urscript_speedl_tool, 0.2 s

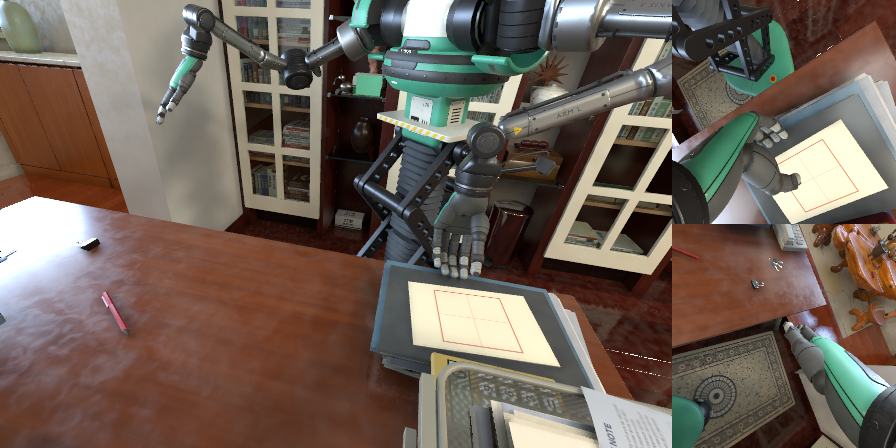R -357 189 880, 32 94 13, -88 34 -33, 30, tips 55 104 75, 27 144 96, 5 153 102, -18 145 97, -40 121 88. L 247 338 433, -8 73 -68, -7 -69 -72, 59, tips 15 -10 124, 21 -83 125, 5 -86 125, -13 -83 122, -27 -85 109. Camera 446, 2 51 86, 100 -5 0

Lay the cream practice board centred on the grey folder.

speedl(in_tool([0.000, 0.000, 0.000, 0.00, 0.00, 0.00]), a=5) # right
rq_move(176) # right
set_thumb([0.000, 0.000, 0.000]) # right
set_index([0.000, 0.000, 0.000]) # right
set_middle([0.000, 0.000, 0.000]) # right
set_ring([0.000, 0.000, 0.000]) # right
set_little([0.000, 0.000, 0.000]) # right
speedl(in_tool([-0.005, 0.004, -0.001, 0.00, 0.00, 0.00]), a=5) # left
rq_move(85) # left
set_thumb([0.000, 0.007, 0.000]) # left
set_index([0.000, -0.009, 0.000]) # left
set_middle([0.000, 0.000, 0.000]) # left
set_ring([0.000, -0.009, 0.000]) # left
set_little([0.000, -0.010, 0.000]) # left
